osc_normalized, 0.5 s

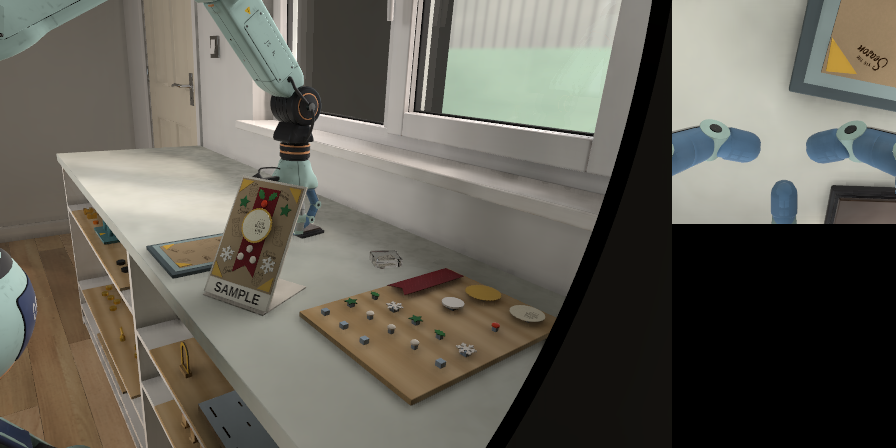R 527 75 51, 0 0 -100, 30 95 0, 33, tips 0 -25 133, 21 12 133, -21 12 133. Base. Camera 60 -740 373, 55 78 -31, 83 -56 4

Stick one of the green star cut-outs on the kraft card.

[0.370, -0.572, 0.000, 0.002, -0.003, -0.182, 0.52, 0.000, 0.000, 0.000, 0.000, 0.000, 0.000, 0.000, 0.000, 0.000, 0.000, 0.000, 0.000]
